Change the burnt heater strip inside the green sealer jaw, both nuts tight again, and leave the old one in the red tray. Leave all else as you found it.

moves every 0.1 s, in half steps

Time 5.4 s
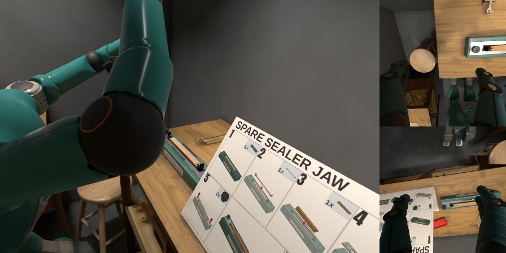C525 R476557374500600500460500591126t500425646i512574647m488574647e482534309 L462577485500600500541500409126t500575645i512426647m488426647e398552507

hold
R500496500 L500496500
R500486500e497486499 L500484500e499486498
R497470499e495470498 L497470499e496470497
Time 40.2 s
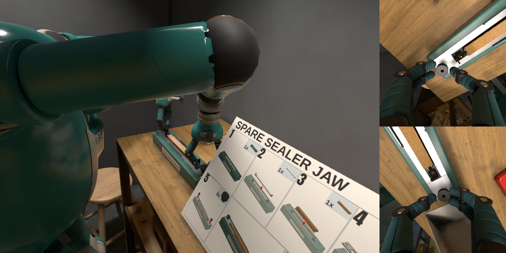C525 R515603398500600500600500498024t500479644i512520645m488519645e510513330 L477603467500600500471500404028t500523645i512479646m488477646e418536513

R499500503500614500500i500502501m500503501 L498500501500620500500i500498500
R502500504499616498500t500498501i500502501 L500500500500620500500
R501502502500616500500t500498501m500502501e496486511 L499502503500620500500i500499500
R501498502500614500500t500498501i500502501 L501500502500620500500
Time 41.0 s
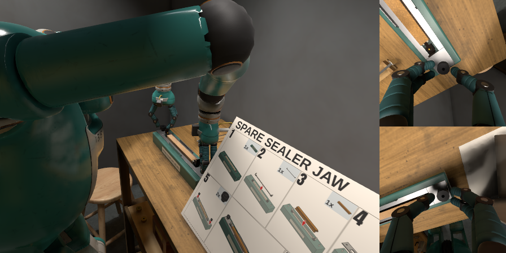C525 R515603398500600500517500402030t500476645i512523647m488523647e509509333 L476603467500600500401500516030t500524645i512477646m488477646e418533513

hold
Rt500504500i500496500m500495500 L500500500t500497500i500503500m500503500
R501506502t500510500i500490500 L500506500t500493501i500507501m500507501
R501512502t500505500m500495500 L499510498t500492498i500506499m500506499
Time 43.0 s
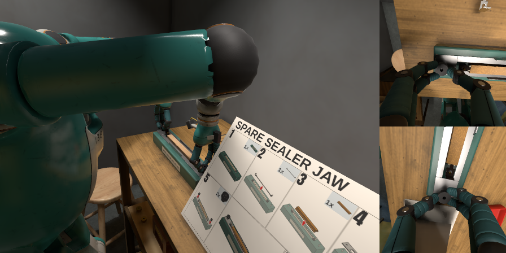C525 R514605398500600500571500570013t500485644i512515646m488515646e511516329 L476605466500600500551500414013t500516643i512483645m488487644e418538512

R502498499500432500500 L506498504500428500500
R500498500498476501500t500531481i500472486m500475488 L504498505500472500500t500470482i500528486
Rt500526486i500476489m500479491
Rt500524488i500478490m500481492
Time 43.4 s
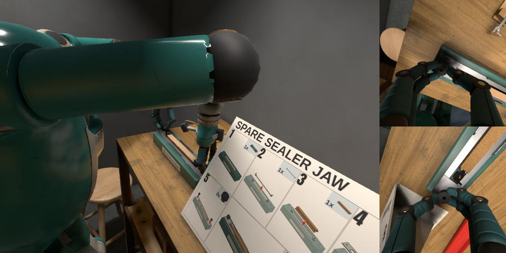C525 R515605397500600500537500593013t500485644i512516646m488515646e511518329 L476605466499600500582500443013t500515643i512483645m488487644e418538512

Rt500518491i500483493m500486494 Lt500476488i500522491m500516493
R501492502t500507497i500494498m500495498e499490503 L504492505t500492497i500508498m500506498
R501488502500508500500t500499500i500501500m500501500e499486503 L504486505502508499500t500501500i500499500m500499500
R499488503500546500500t500498500i500502500m500502500e498486501 L504486503501548497500t500502500i500498500m500498500
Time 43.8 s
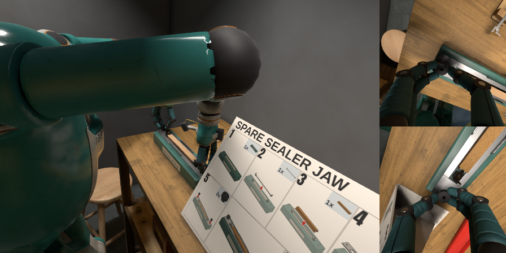C525 R515604398500600500543500590017t500483645i512517647m488517646e511517329 L477604466499600500578501437017t500518644i512482646m488485645e419538513

R499490503500590500500t500498500i500503500m500503500e497486504 L501488502499594498500t500502499i500497499m500497499
R498496501500612500500t500498499i500504499m500504499e495488504 L500494500500616500500
R500504500500614500500t500495500i500505500m500505500 L499502498501620502500m500498500
R501502502500614500500t500494500m500505500e498488505 L500502500500620500500t500503501i500498501m500495501
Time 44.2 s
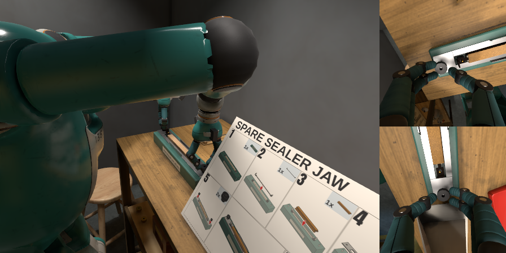C525 R515603398500600500595500531025t500479645i512521646m488521646e510514330 L477602466500600501505501400021t500519643i512480645m488483645e419536512

R498502501500616500500 L498502501498620501500i500498501m500495501
R498500501500616500500 L496500502500620500500m500495501
R501500502500616500500i500501500e495486509 L498498501500620500500m500496501
R503500501500614500500 L498500501500620500500t500501501i500499500m500498501
